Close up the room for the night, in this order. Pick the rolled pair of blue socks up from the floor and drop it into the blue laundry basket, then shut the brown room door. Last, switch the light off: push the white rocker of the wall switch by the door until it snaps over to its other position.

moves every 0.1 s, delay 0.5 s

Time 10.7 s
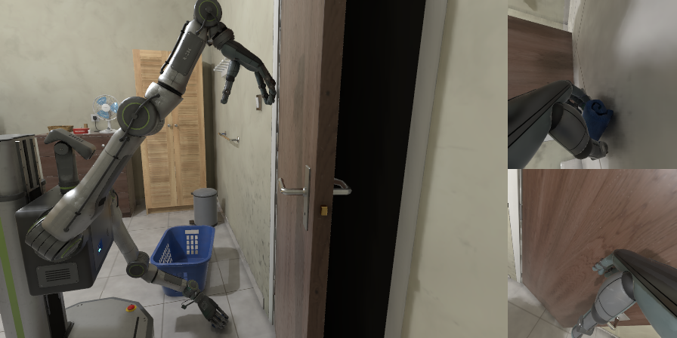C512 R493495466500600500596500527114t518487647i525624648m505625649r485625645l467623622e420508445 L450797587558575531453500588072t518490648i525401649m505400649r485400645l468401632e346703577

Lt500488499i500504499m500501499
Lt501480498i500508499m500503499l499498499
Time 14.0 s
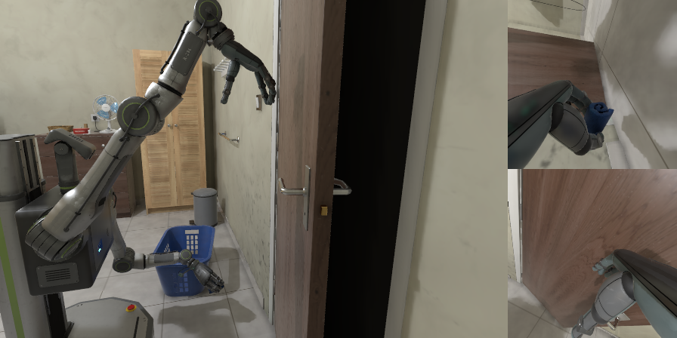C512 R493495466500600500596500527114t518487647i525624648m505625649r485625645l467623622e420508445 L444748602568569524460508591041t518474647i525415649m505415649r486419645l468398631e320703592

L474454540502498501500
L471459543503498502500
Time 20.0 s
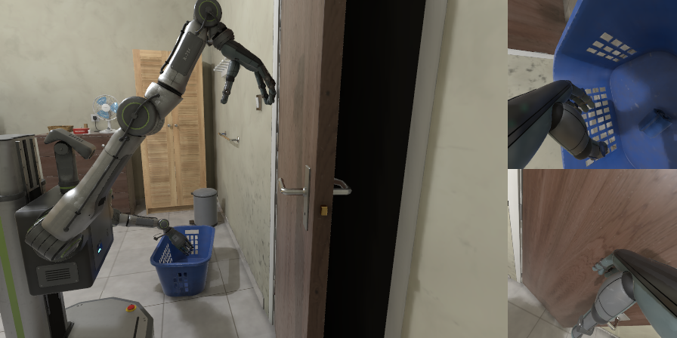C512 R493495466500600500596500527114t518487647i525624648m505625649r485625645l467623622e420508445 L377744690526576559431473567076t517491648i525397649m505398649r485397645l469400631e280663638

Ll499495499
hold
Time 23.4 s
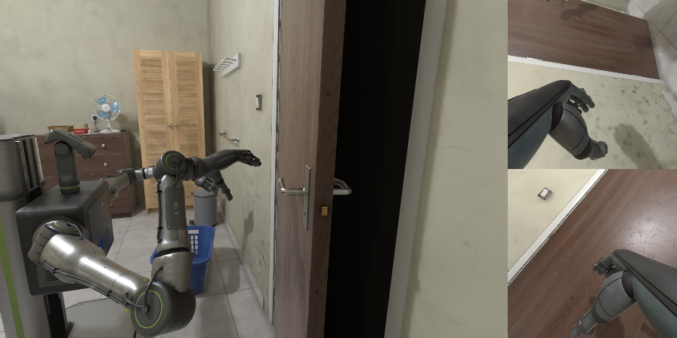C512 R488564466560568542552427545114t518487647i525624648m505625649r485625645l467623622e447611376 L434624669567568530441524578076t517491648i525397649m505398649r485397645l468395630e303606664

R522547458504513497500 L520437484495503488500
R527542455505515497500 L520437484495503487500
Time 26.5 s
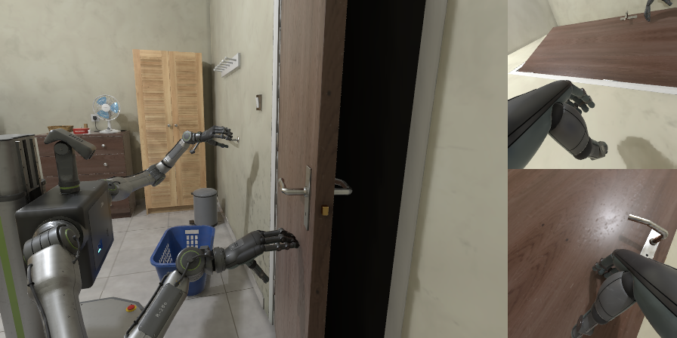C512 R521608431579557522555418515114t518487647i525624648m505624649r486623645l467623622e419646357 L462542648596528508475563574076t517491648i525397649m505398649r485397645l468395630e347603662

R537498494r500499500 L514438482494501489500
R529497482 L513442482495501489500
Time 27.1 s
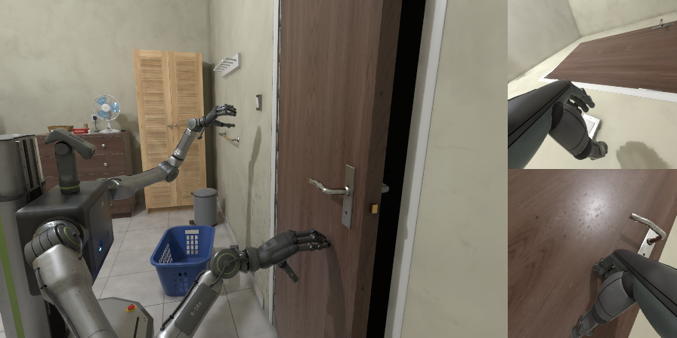C512 R541608431578558522556419515114t518487647i525624648m505624649r485626644l467623622e431649372 L470512640599511503490572568076t517491648i525397649m505398649r485397645l468395630e370593654

R530498507
R525498507
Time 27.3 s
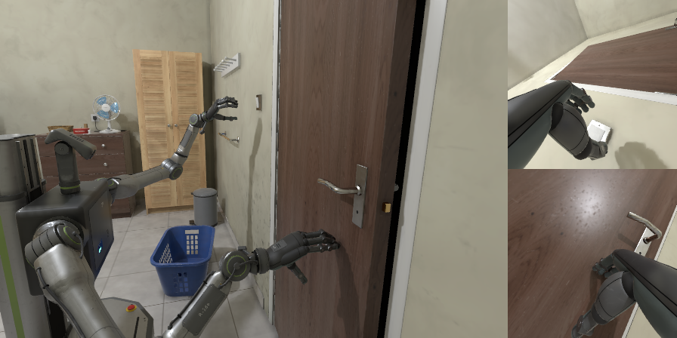C512 R547608426579558522556418515114t518487647i525624648m505624649r485625644l467623622e431647371 L473500637600504501496575566076t517491648i525397649m505398649r485397645l468395630e377588650

R523501505 L498499500
R521504505i499508498m500508500
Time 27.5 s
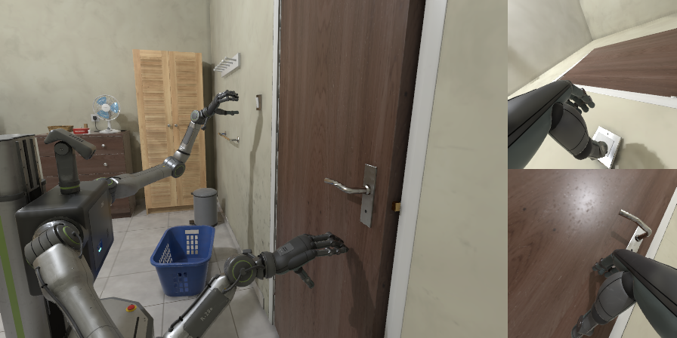C512 R551608424579558522556418515114t518487647i525624648m505624649r485625644l467623622e433645372 L474496635600502501498576565076t517491648i525397649m505398649r485397645l468395630e380585647

R517506505i499511496m500510499r500503500 L502502502
R507505503i499512496m500511499
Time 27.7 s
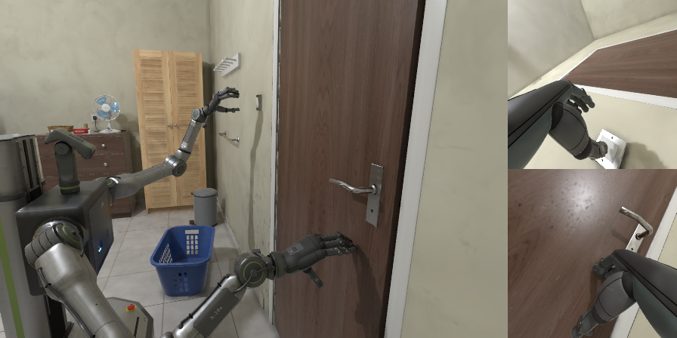C512 R556607425579557523555418515114t518487647i525622649m505620649r485625644l467623622e436645376 L474494635600501501499577564076t517491648i525397649m505398649r485397645l468395630e382584646

R495504499i500511496m500511499
R486503496i500512496m500511499r500499500
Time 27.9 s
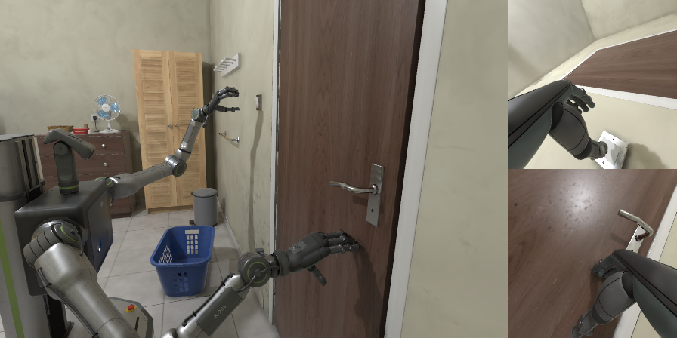C512 R558606426580555523553416515112t518487647i526616651m505617650r485623645l467623622e437645378 L474493634600500501499576564076t517491648i525397649m505398649r485397645l468395630e382584646

R479501495m500510500
R476498493i501500500
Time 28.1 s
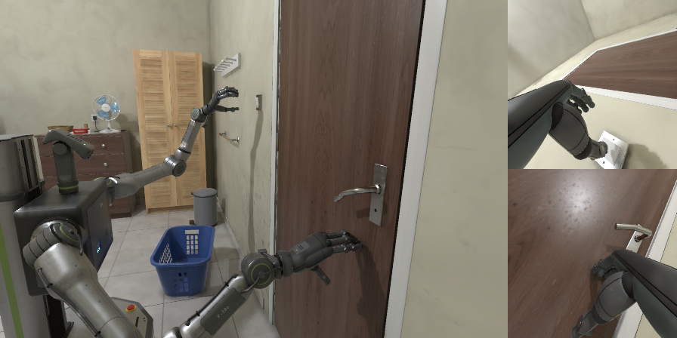C512 R560606427581554523552416515114t518487647i525618650m505619649r485625644l467623622e439645380 L474494635600500502499577564076t517491648i525397649m505398649r485397645l468395630e382584646

R479497493i501496501m500497500 L497498499
R486498494m500493500 L498499499
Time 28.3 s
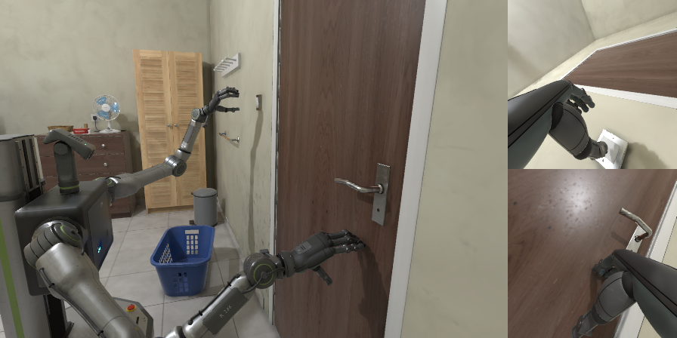C512 R560607427581555523553416514114t518487647i524623649m505622649r485626645l467623622e438645380 L474494635600500502499577564076t517491648i525397649m505398649r485397645l468395630e382584646

hold
R497499499 L499500500
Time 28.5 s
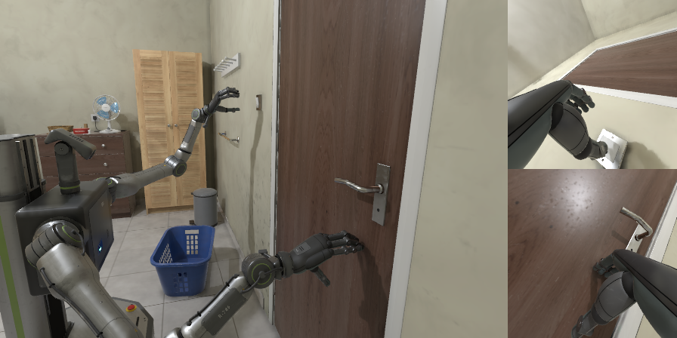C512 R558608426580556522554417515114t518487647i524629647m505630648r485625645l467623622e437645378 L475494635600501502498577564076t517491648i525397649m505398649r485397645l468395630e381584646

hold
R500499501
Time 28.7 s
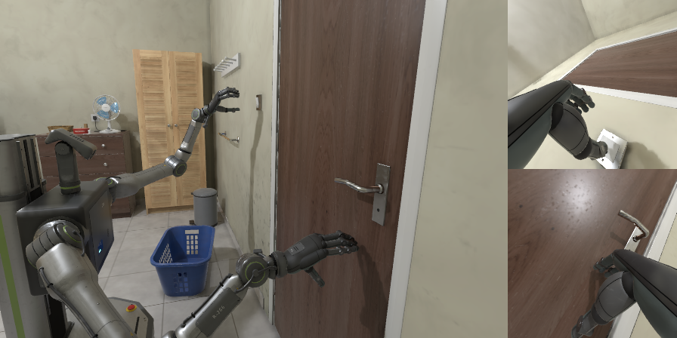C512 R554607425579557522555418515114t518487647i525624648m505631649r485625645l467623622e435645374 L474494635600500501499577564076t517491648i525397649m505398649r485397645l468395630e381584646

hold
hold
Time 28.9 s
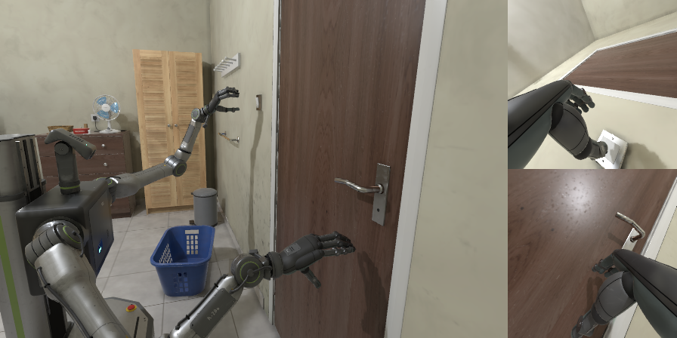C512 R552607424579557522555418515114t518487647i525620650m505626649r485625645l467623622e433645372 L474494635600500501499577564076t517491648i525397649m505398649r485397645l468395630e381584646

R499499501
hold
hold
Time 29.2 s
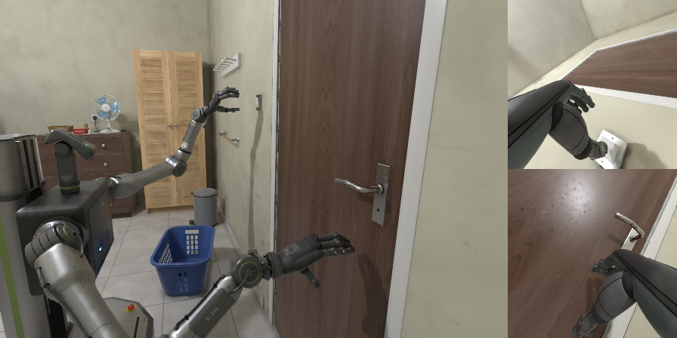C512 R552607424579557522556418515114t518487647i525620650m505625649r485625645l467623622e433645372 L474494634600500501499577564076t517491648i525397649m505398649r485397645l468395630e381584646

L499499500
hold
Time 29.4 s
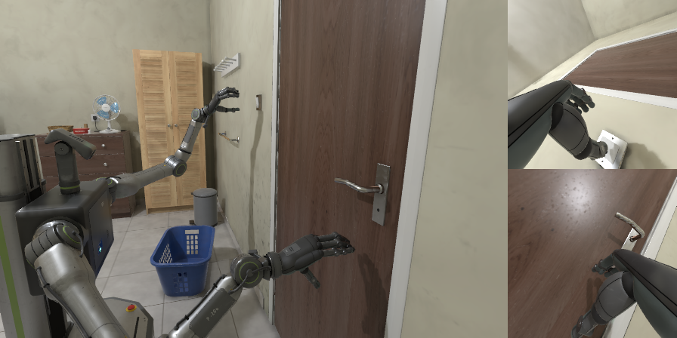C512 R552607424579558522556418515114t518487647i525620650m505625649r485625645l467623622e434645372 L474494635600500501499577564076t517491648i525397649m505398649r485397645l468395630e381584646

hold
Lt506497501i500496500m500499500
Lt537478499i501482497m500486501r499495500l499499500
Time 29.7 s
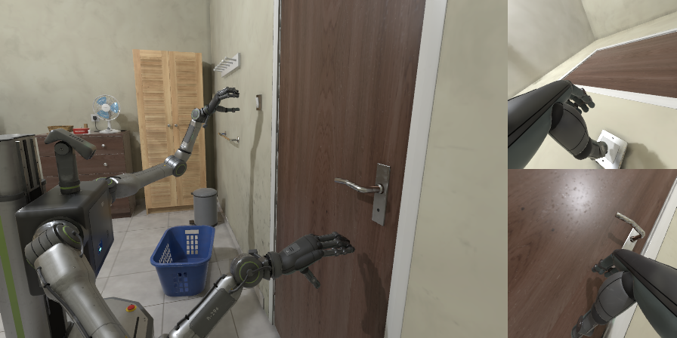C512 R552607424579558522556418515114t518487647i525620650m505625649r485625645l467623622e434645373 L474494635600500501499577564076t517491648i525397649m505398649r485397645l468395630e381584646

Lt561449484i504454484m500466501r498480500l496491497
Lt556424462i505447474m500443488r497459492l491477489
Lt518417447i504462477m500445477r495445476l489470482
Lt487437457m500461475r496456472l491475481
Lt481467476i502490490l494482482
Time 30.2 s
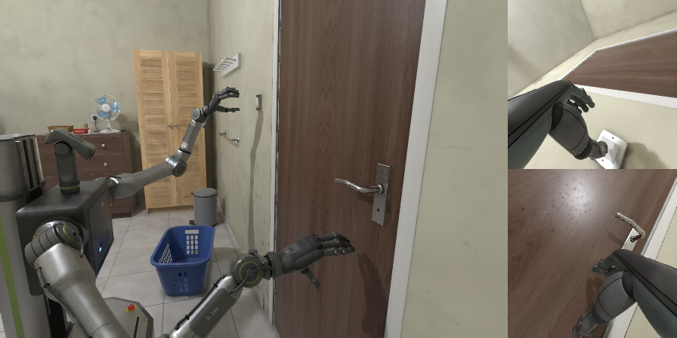C512 R552607424579558522556418515114t518487647i525620650m505625649r485625645l467623622e434645373 L474494635600500501499577564076t523489649i525394649m505397649r485396645l468395630e381584646

Lt491491495i500498498m500495495l497491489
Lt497508508i493524519m500526518r500508508l499498497
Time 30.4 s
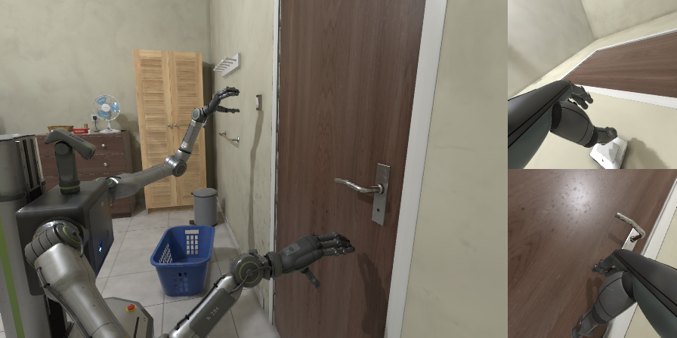C512 R552607424579558522556418515114t518487647i525620650m505625649r485625645l467623622e434645373 L474494635600500501499577564071t572455640i528361640m505370651r484381645l465388628e381584646

Lt492526515i488565534m499583523r502553527l502525517
Lt479541513i492595525m501616483r506605506l512574516
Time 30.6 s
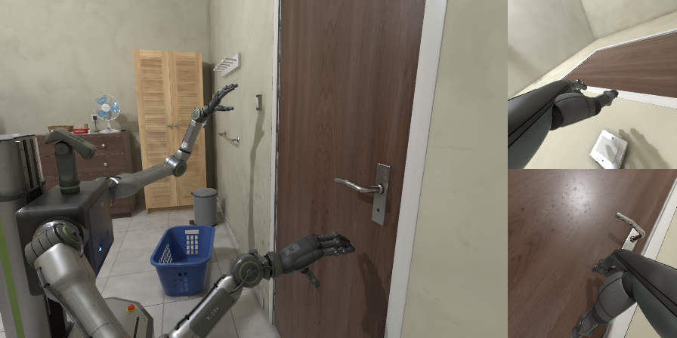C512 R552607424579558522556418515114t518487647i525620650m505625649r485625645l467623622e434645373 L474494635600500501499577564046t586398603i530337623m505331634r481342629l457367615e381584646

Lt465550500i498582506m503589448r508603457l518591480
Lt468541492i501544496m502537450r506559437l514562452
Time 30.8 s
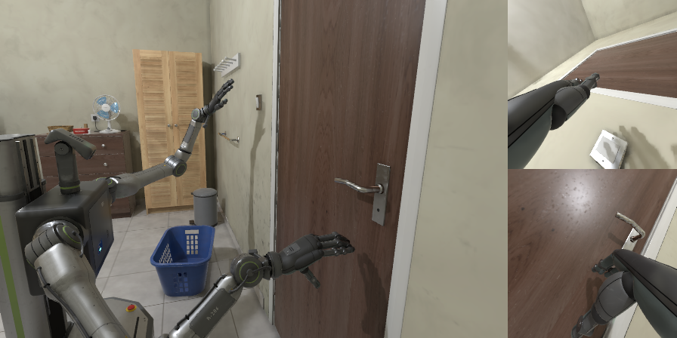C512 R552607424579557522556418515114t518487647i525620650m505625649r485625645l467623622e434645373 L474494635600500501499577564035t571379589i531332618m505320624r479329616l453355603e381584646

Lt479523493m501507478l511520458
Lt491509497i500502499m501502492
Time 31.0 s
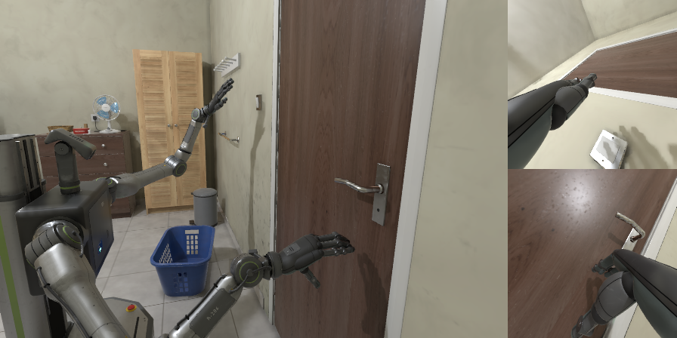C512 R552607424579557522556418515114t518487647i525620650m505625649r485625645l467623622e434645373 L474494635600500501499577564011t567390600i523362642m504359647r480348632l454362609e381584646

Lt495503497m500500495r500500497l501501494
R493499501 L503497503t498503498i500502499m500500496
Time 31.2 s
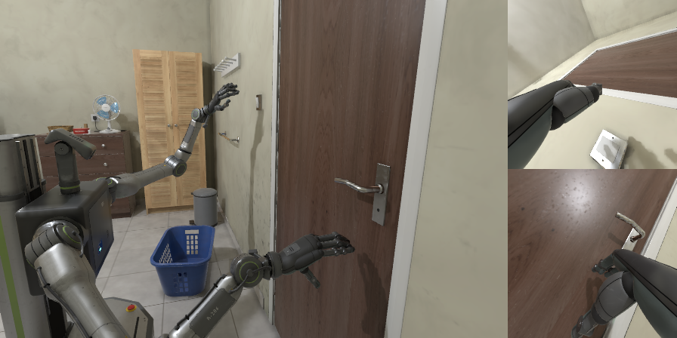C512 R552607424579558522556418515114t518487647i525620650m505625649r485625645l467623622e434645373 L474494635600501502499577564000t548421604i520428652m506441615r486438620l463434615e381584646

R483499504 L511494509t498502497i500501500r500500499l500500499
R470499507 L522490515t499501498
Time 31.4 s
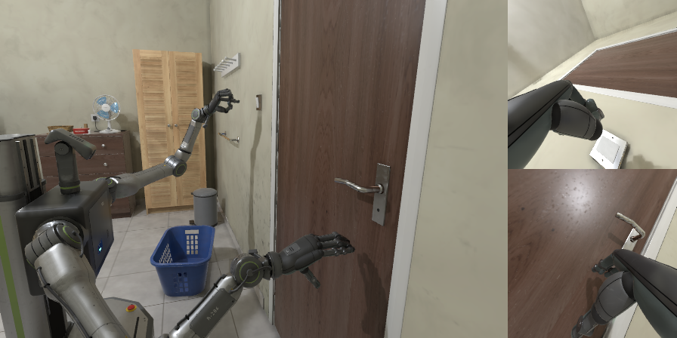C512 R552607424579558522556418515114t518487647i525620650m505625649r485625645l467623622e434645373 L474494635600500501499577564000t531444600i521440649m507448594r488452582l472453577e381584646

R456500511 L533488520
R449500512 L538489520
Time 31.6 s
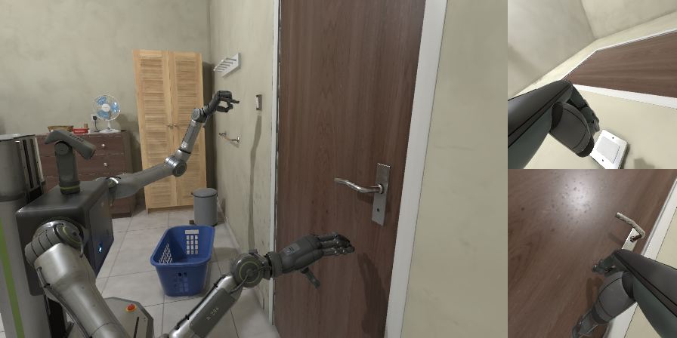C512 R552607424579558522556418515114t518487647i525620650m505625649r485625645l467623622e434645373 L474494635600500501499577564000t527445598i521442648m507449590r488452579l474454572e381584646

R446500513 L537493517
R451500512 L531496512
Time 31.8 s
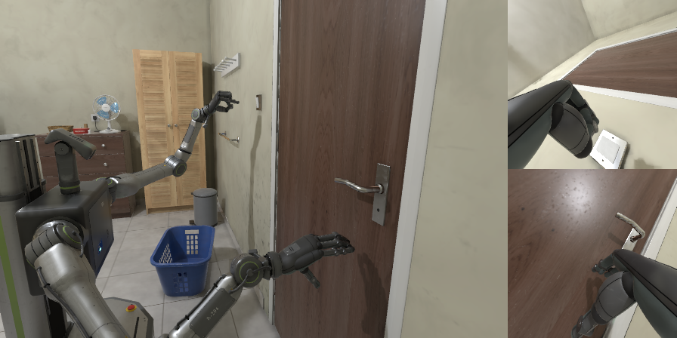C512 R551607424579557522556418515114t518487647i525620650m505625649r485625645l467623622e433645372 L475494635600500501499577564000t526447597i521443648m507448589r488452579l473454571e382583645

R460500510 L525498508
R473500506 L520499506
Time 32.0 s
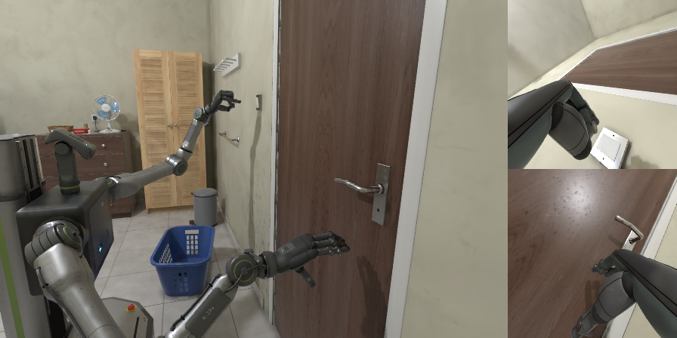C512 R544608426579557522555418515114t518487647i525620650m505625649r485625645l467623622e430646369 L481491639600501501499576564000t525447595i521443648m507448589r488452579l473454571e386579642

L516499505
L514499504
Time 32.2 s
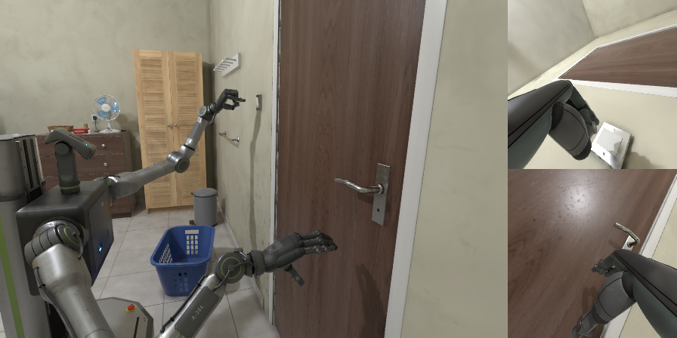C512 R537608428579557522555418515114t518487647i525620650m505625649r485625645l467623622e425647365 L486490642600501501499576564000t525447595i521443648m507448588r488452579l473454571e390573637

L512499504
L509499503
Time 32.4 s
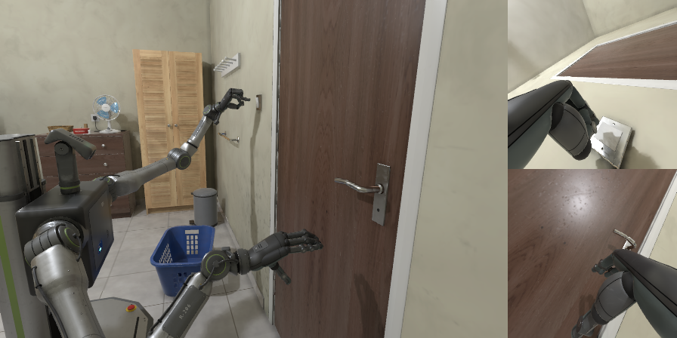C512 R527608430579557522555418514114t518487647i525620650m505625649r485625645l467623622e422647362 L493490644600500501499577564000t525447595i521443648m507448588r488452579l473454571e392569634

hold
R499499501 L503501501
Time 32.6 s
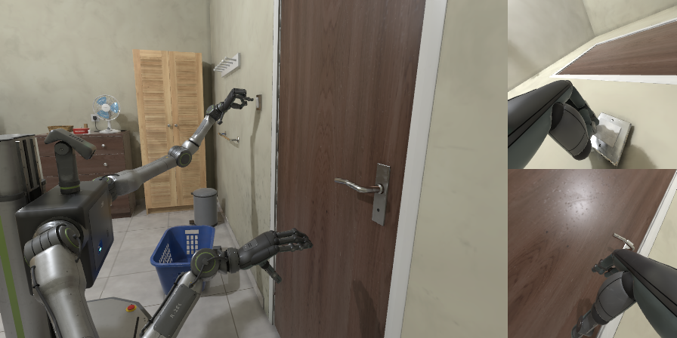C512 R524608431579557522555418514114t518487647i525620650m505625649r485625645l467623622e421647360 L495490645600500501499577564000t525447595i521443648m507448588r488452579l473454571e394565631

Li499498501
Li499497501
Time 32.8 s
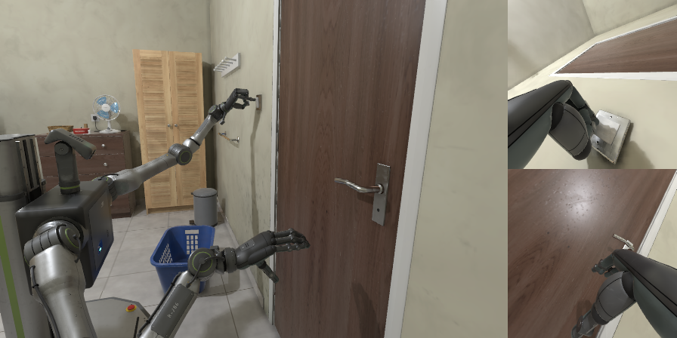C512 R523608431579557522555418515114t518487647i525620650m505625649r485625645l467623622e421647360 L498490646600500501499576564000t525447595i521443648m507448588r488452579l473454571e394562629

hold
Li499496501
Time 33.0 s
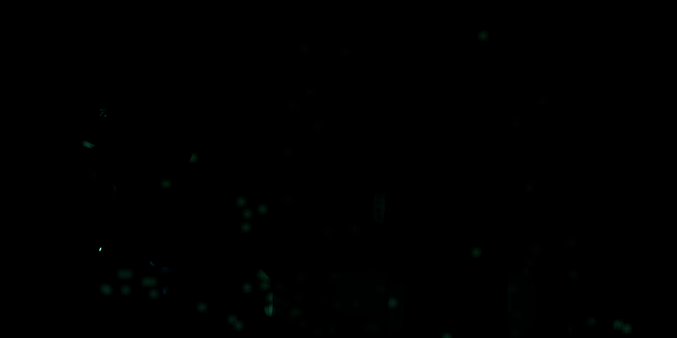C512 R523608431579557522555418515114t518487647i525620650m505625649r485625645l467623622e421647360 L499489646600500501499576564000t525447595i521445648m507448588r488452579l473454571e395560628

hold
R501500500
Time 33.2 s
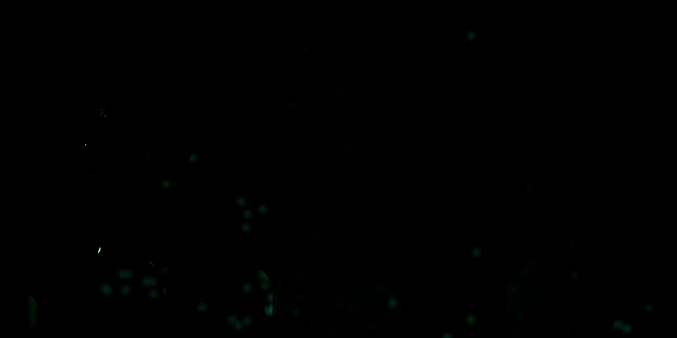C512 R523608431579557522555418515114t518487647i525620650m505625649r485625645l467623622e421647360 L499489646600500501499576565000t525448595i521445648m507448588r488452579l473454571e395560628

Li499495502
hold
Li499494502
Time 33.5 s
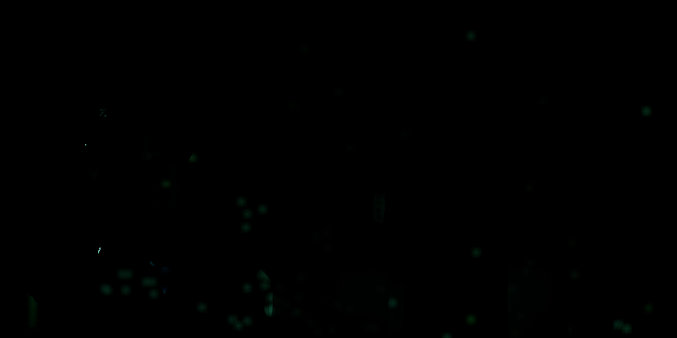C512 R523608431579557522555418515114t518487647i525620650m505625649r485625645l467623622e421647360 L499489646600500501499576565000t525448595i521445648m507448588r488452579l473454571e395560628

hold
hold
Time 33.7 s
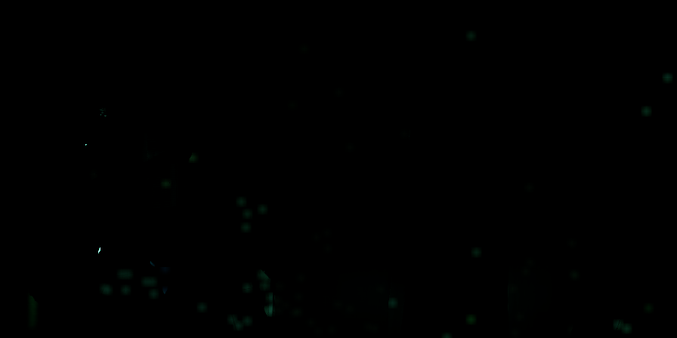C512 R523608431579557522556418515114t518487647i525620650m505625649r485625645l467623622e421647361 L499489646600500501499576565000t525448596i521445647m507448588r488452579l473454571e395560628

L495503500
L486504497i499494502
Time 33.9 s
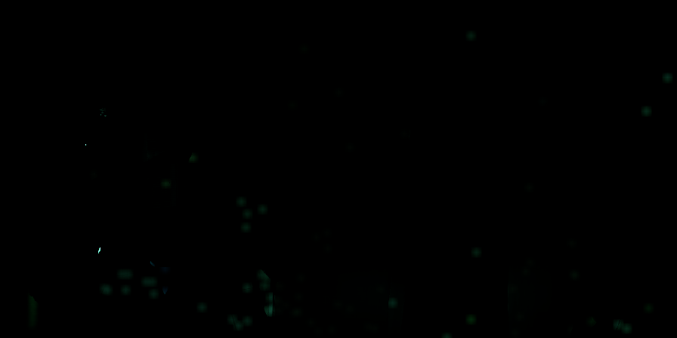C512 R524608431579557522555418515114t518487647i525620650m505625649r485625645l467623622e421647361 L499489646600500501499576565000t525448596i521445648m507448588r488452579l473454571e395560628

L474505494i499495501
L463504491i500501500
L454505489i500503499
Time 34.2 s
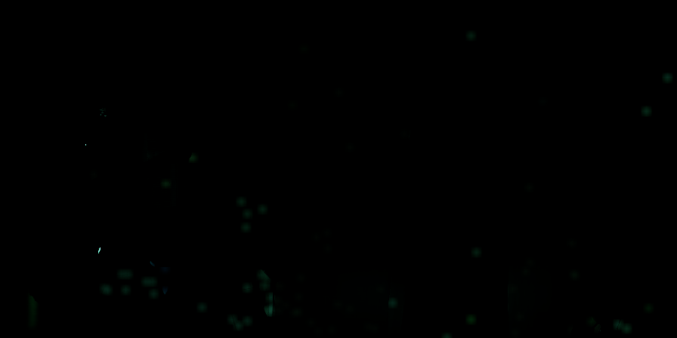C512 R524608431579557522555418515114t518487647i525620650m505625649r485625645l467623622e421648361 L499489646600500501499576565000t525448595i521444648m507448588r488452579l473454571e395560628

L450507486
R499499499 L450507485
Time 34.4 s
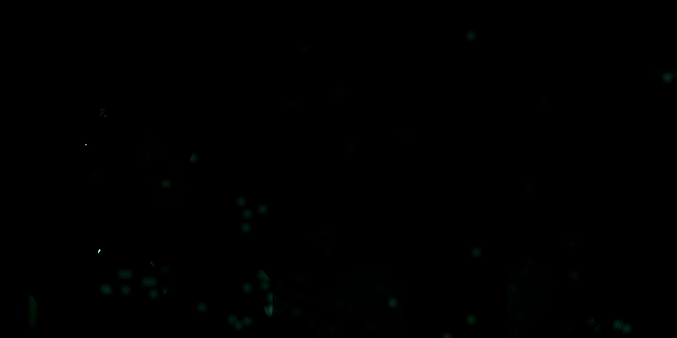C512 R524609431579558522556418515114t518487647i525620650m505625649r485625645l467623622e421647361 L498490646600501501498576564000t525448595i520440649m507448588r488452579l473454571e394563630

L453507486i500501500
L462506489
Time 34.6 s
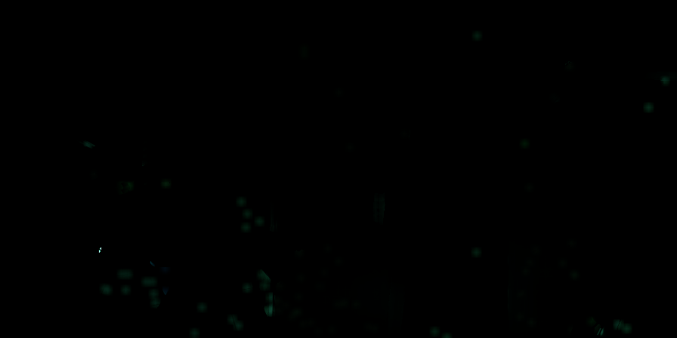C512 R524608431579558522556418515114t518487647i525620650m505625649r485625645l467623622e421647360 L493491645600501502498577564000t525448595i520441649m507448588r488452579l473454571e392570635

L471504492
L482502495
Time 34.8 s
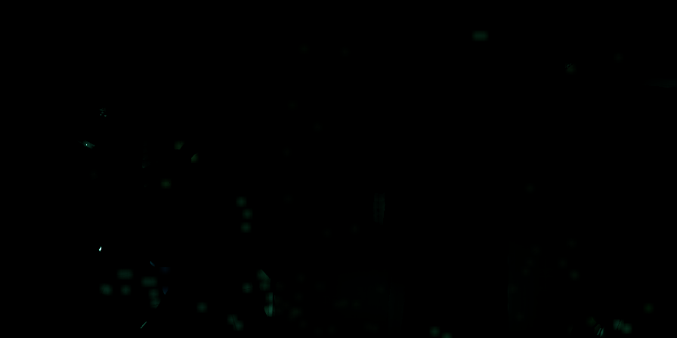C512 R524608431579557522556418515114t518487647i525620650m505625649r485625645l467623622e421647360 L485492643600501502498577564000t525448595i520442648m507448588r488452579l473454571e388577640

L490501497
hold
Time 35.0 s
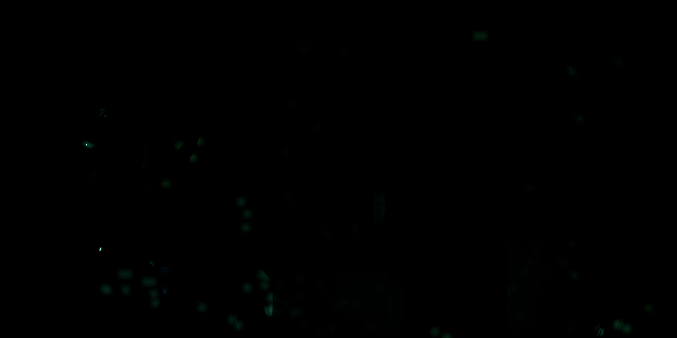C512 R524608431579557522556418515114t518487647i525620650m505625649r485625645l467623622e421647360 L477493640600500502498577564000t525448595i520442648m507448588r488452579l473454571e382582645

hold
hold
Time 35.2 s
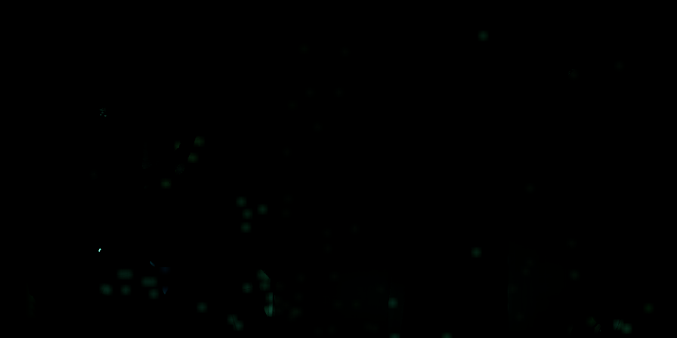C512 R524608431579557522556418515114t518487647i525620650m505625649r485625645l467623622e421647360 L471494638600500502498577564000t525448595i521444648m507448588r488452579l473454571e378585649

hold
hold
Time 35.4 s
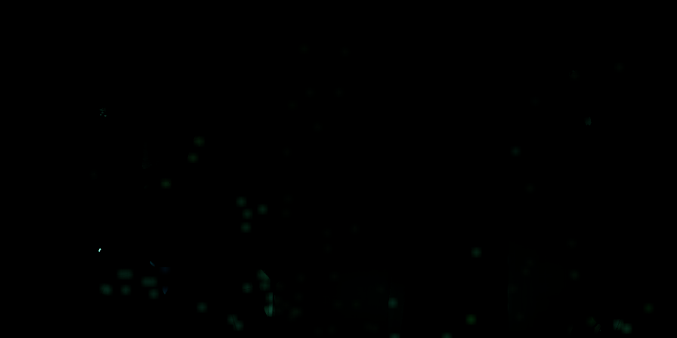C512 R524608431579558522556418515114t518487647i525620650m505625649r485625645l467623622e421647360 L469495638600500502499577564000t525448595i521444648m507448588r488452579l473454571e376585650

R499499500
hold
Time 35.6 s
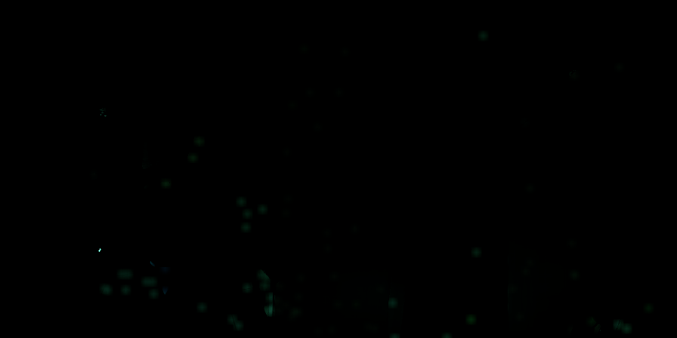C512 R524608431579558522556418515114t518487647i525620650m505625649r485625645l467623622e421647360 L469495638600500502499577564000t525448595i521444648m507448588r488452579l473454571e376585650

hold
hold
